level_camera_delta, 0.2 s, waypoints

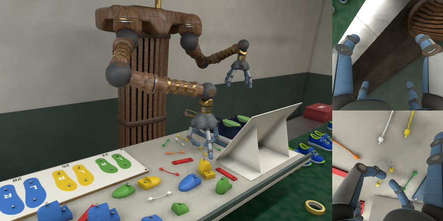R 203 530 1096, 0 100 0, 99 0 13, 17, tips 0 -18 163, 144 0 160, 0 18 163, -145 0 158. L 560 337 1800, 0 100 0, -79 0 -62, 195, tips 0 110 179, 110 0 179, 0 -110 179, -110 0 179. Base. Camera 557, 1 31 95, 100 -4 0

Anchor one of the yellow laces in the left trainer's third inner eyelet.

R500510502501495500499t500499500i504500496m500501500r500500500 L500500500 B500500500
